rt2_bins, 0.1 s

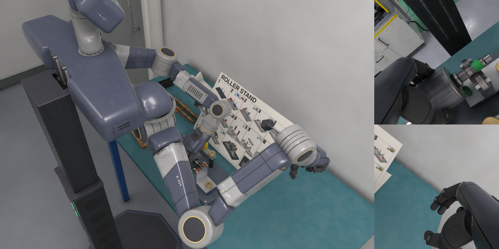R 371 -520 368, 0 0 -100, 100 0 0, 37, tips 15 21 124, 24 73 125, 6 73 125, -10 40 66, -22 39 60. L 285 -121 112, -1 5 -100, 100 -6 -1, 59, tips 18 -14 125, 21 -88 127, 4 -87 126, -13 -87 121, -27 -87 109. Base. Camera -227 -776 1130, 42 56 -71, 80 -61 0

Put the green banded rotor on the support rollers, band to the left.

0 128 128 128 128 128 128 156 128 128 128 128 128 128 128 128 128 128 128 128 128 128 128 128 128 123 128 128 128 140 128 135 132 128 125 128 127 125 129 128 128 128 128 128 128 128 128 128
